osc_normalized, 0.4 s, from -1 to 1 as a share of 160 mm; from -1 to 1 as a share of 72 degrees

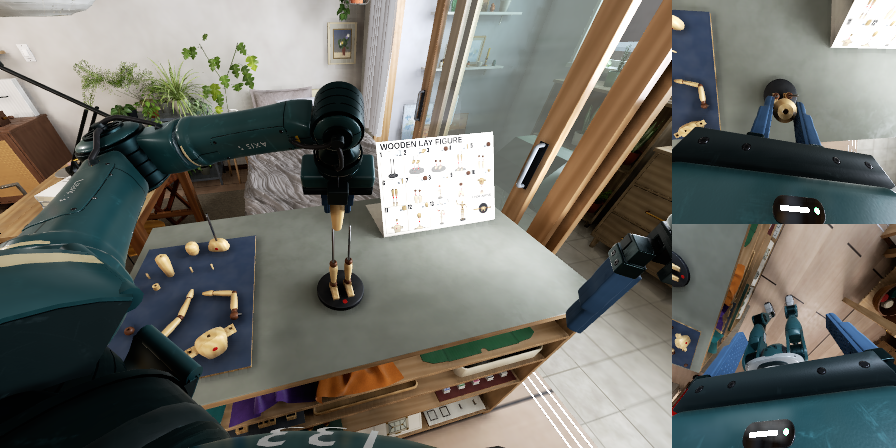R 326 -133 363, 0 0 -100, 0 -100 0, 110. L 458 257 286, 36 22 -91, 52 -86 0, 28. Base. Head 31 38. Camera 103 45 570, 67 41 -62, 52 -86 0

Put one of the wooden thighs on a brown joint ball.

[0.000, 0.000, 0.000, 0.000, 0.000, 0.000, -1.00, 0.026, 0.050, -0.013, 0.000, 0.000, 0.000, 0.60, 0.000, 0.000, 0.000, 0.000, 0.000]
